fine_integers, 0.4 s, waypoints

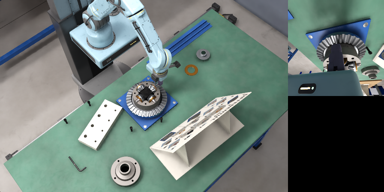R 560 -2 94, 0 0 -100, 100 0 0, 0. Base. Camera 1176 -578 1453, -39 30 -87, 66 75 -4
55960,-176,9424,22194,22171,-26,0,0,0,0

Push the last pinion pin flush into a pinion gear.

55882,-1179,9414,22199,22162,-31,0,-1,-7,-3
